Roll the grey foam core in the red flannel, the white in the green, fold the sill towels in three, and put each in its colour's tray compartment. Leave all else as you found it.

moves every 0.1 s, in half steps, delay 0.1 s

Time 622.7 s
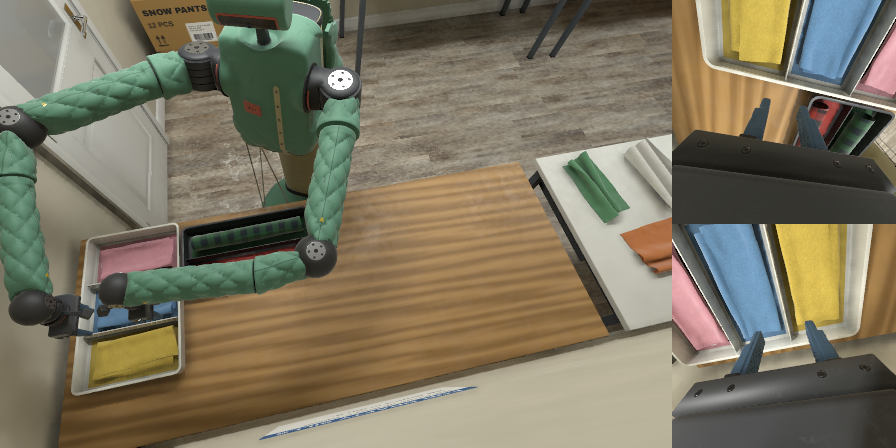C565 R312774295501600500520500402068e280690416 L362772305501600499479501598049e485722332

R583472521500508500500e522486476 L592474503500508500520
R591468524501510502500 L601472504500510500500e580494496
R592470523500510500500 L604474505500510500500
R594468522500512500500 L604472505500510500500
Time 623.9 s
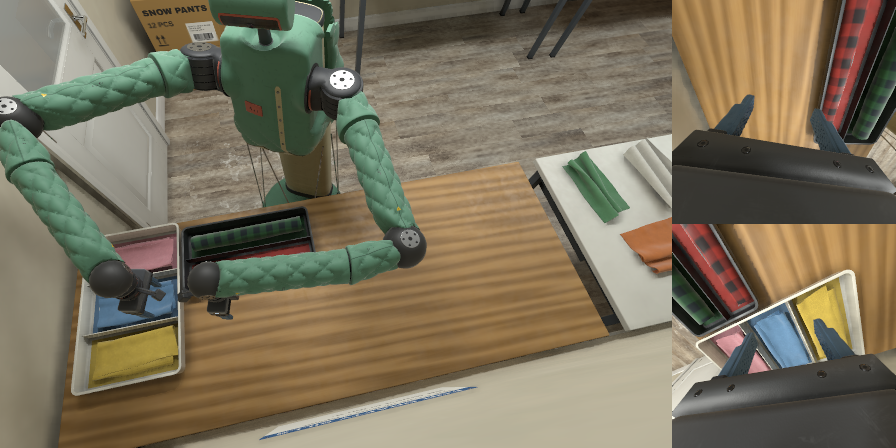C565 R366758308500600500499500400079e290676408 L423757306499600499501501600080e542715337

R559484517501506497500e530498470 L562484504501506497500
R536488512501504497500 L539488504499504498500
L517494503
R502496504500502500500 L504494503500502500500
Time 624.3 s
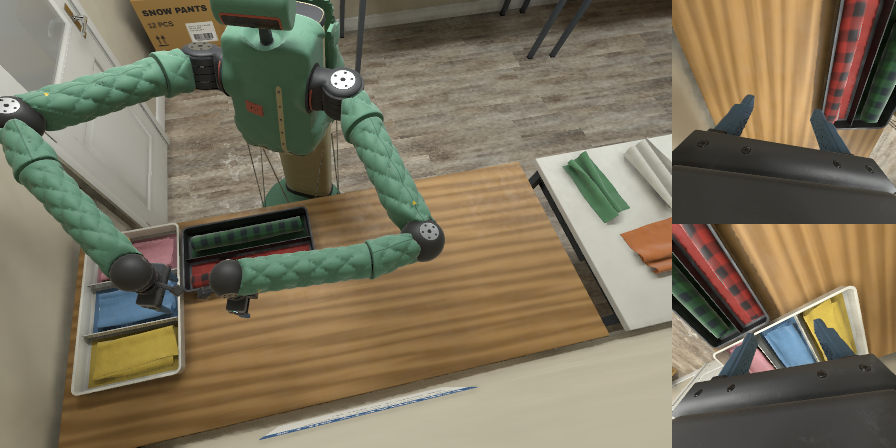C565 R377755311501600500495500400079e295672405 L435754306500600499505501600080e555714341

hold
hold
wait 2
R497496504 L497496504
R495498503 L495498503
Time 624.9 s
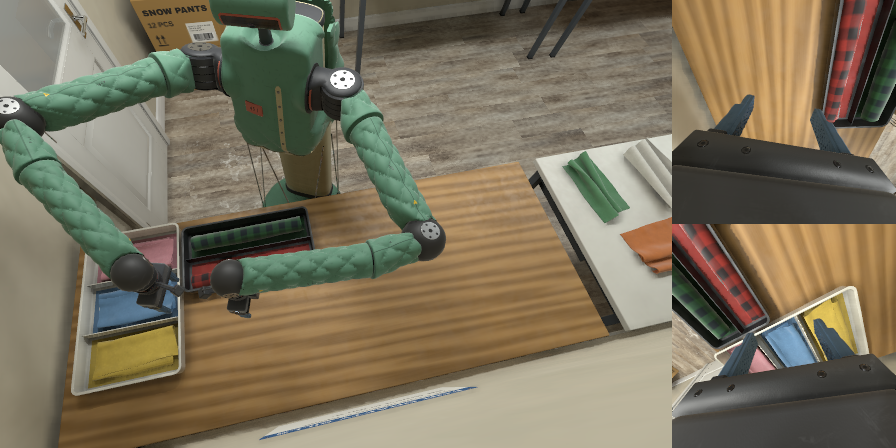C565 R377755311501600500494500400079e295672405 L435754306500600500506500600080e555714341

hold
hold
L499496503
hold
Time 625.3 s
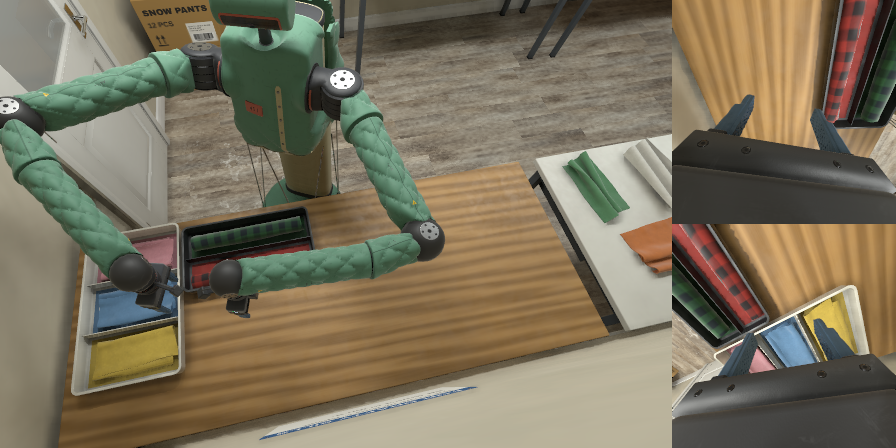C565 R376755311501600500494500400079e295672405 L434755306500600500506500600080e554714341

hold
hold
hold
hold
